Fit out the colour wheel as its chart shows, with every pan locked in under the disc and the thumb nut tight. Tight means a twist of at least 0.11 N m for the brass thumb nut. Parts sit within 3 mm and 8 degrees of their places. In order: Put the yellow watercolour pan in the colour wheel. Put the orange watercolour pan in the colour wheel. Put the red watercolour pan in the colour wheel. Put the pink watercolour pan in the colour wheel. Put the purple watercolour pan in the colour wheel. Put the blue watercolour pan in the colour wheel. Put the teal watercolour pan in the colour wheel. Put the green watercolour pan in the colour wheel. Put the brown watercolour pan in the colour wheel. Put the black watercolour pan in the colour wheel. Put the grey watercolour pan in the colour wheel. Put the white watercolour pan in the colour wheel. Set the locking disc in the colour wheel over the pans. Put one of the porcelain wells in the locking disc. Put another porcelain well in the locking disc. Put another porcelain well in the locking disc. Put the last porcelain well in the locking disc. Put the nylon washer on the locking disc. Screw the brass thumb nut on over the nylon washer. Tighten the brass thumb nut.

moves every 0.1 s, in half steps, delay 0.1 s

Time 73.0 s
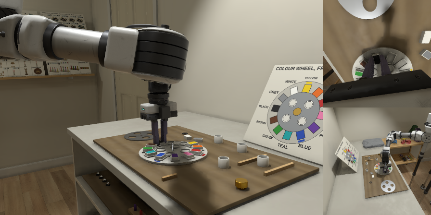C509 R497562462500600500586500551018e499497372

hold
hold
hold
hold
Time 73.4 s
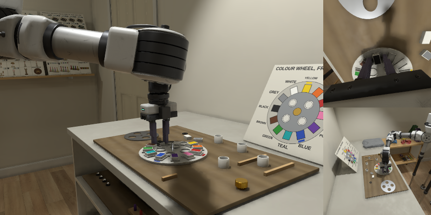C509 R497563462500600500586500551026e499497372

hold
hold
R502482501
R507468503500496500500
R531464514500480500500
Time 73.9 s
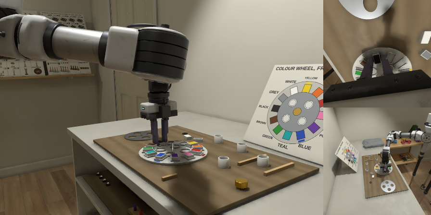C509 R497561462500600500586500551024e499496372

R560476523500460500506
R591486536500438500500e513474543
R608496543500426500500e513478552
R613502546501424498500e512486560
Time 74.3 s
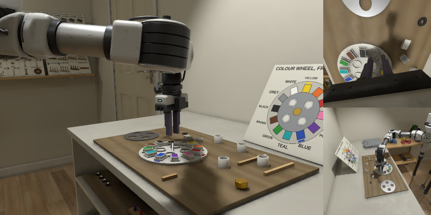C509 R511556467499600500566501575024e501492377

R606508542501428498500e508496559
R576516531501448498500e505502551
R543524518501470498500
R516520508501488498500
